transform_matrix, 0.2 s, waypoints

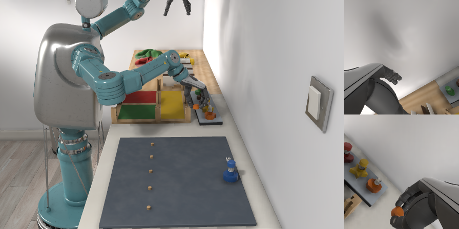R 515 -386 117, 3 0 -100, 99 -14 3, 20, tips 15 30 124, 22 64 125, 4 65 124. L 561 81 413, 0 0 -100, -100 0 0, 96, tips 15 12 123, 21 -106 124, 4 -106 125. Base. Camera 103 -1614 652, 23 88 -41, 97 -25 0
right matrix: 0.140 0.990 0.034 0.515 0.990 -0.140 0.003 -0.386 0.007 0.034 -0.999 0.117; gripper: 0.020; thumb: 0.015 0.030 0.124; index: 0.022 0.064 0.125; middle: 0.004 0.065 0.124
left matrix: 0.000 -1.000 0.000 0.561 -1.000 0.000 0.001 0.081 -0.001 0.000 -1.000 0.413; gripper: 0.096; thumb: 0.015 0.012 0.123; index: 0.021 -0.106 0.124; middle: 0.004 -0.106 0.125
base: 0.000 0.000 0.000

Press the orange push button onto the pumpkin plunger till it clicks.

right matrix: 0.153 0.987 0.037 0.544 0.988 -0.153 0.001 -0.364 0.006 0.037 -0.999 0.119; gripper: 0.005; thumb: 0.016 0.035 0.123; index: 0.021 0.060 0.124; middle: 0.004 0.064 0.124
left matrix: 0.000 -1.000 0.000 0.562 -1.000 0.000 0.000 0.081 0.000 0.000 -1.000 0.413
